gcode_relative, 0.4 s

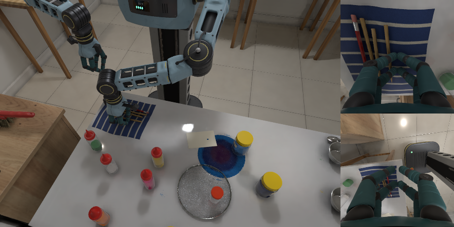R 316 -190 150, 0 0 -100, -99 11 0, 6, tips 19 -11 131, 19 11 131, -19 7 130, -19 -7 130. L 452 -48 16, 0 0 -100, 100 -1 0, 0, tips 19 6 131, 19 -7 131, -19 -7 131, -19 7 130. Base. Camera 867 312 735, -56 -20 -80, -29 96 -4

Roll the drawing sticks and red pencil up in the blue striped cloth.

T2 G91 G1 X-13.0 Y0.4 Z0.7 A0.0 B-0.1 C-0.5 S0.0
